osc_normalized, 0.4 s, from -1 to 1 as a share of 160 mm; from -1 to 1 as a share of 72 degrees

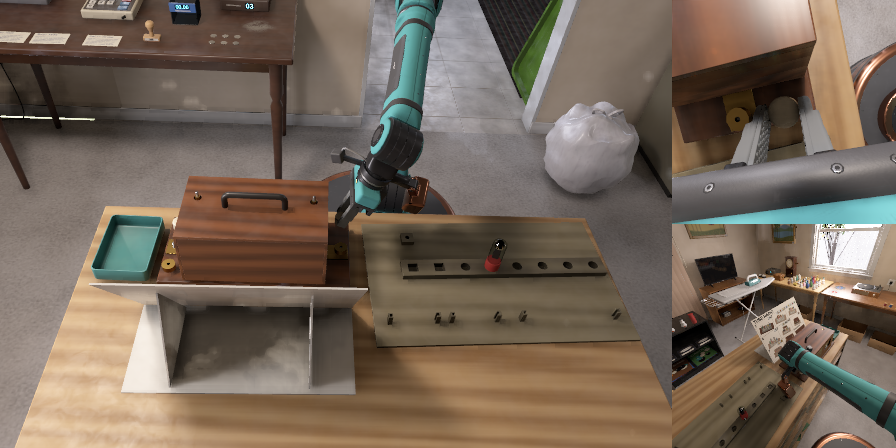R 475 -211 77, -5 -41 -91, -99 11 0, 29. Camera 1329 -367 954, -68 11 -72, 11 99 5

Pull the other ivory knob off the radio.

[0.000, 0.002, -0.093, 0.002, -0.001, -0.001, 0.20]
